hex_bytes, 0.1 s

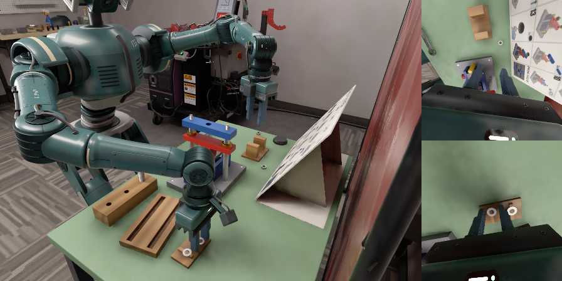R -20 501 422, 0 100 0, -54 0 -84, 30. L 141 333 745, 0 100 0, 57 0 -82, 38. Base. Camera 522, 1 49 87, 100 -1 0

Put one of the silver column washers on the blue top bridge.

800800800800800800BB383F83B8787F181372BA71800800800
